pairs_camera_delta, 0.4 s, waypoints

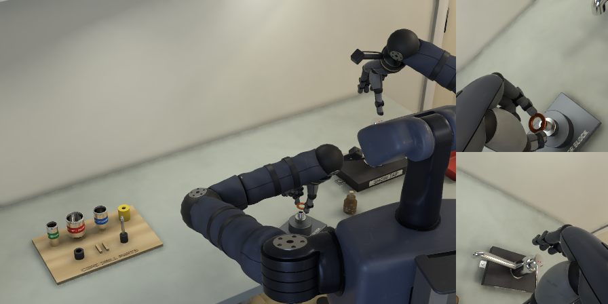R 361 -132 1915, 1 84 54, -23 -53 82, 96, tips 15 -12 123, 21 106 124, 4 106 125, -13 107 122, -28 104 102. L 185 130 1908, 0 84 54, 52 46 -72, 13, tips 15 -27 125, 15 -65 126, 7 -45 66, -10 -41 59, -22 -41 54. Camera 2101, -1 -84 -54

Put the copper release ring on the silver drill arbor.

R: position x=+0 y=+0 z=+0 rotation rx=+0.0 ry=+0.6 rz=+0.4 thumb thumb_x=+0 thumb_y=+0 thumb_z=+0 | L: position x=+1 y=+1 z=+1 rotation rx=+0.1 ry=+0.1 rz=-0.2 grip=-13 thumb thumb_x=+1 thumb_y=-5 thumb_z=-1 index index_x=+2 index_y=+7 index_z=-2 middle middle_x=+0 middle_y=+0 middle_z=+0 ring ring_x=+0 ring_y=+0 ring_z=+0 little little_x=+0 little_y=+0 little_z=+0
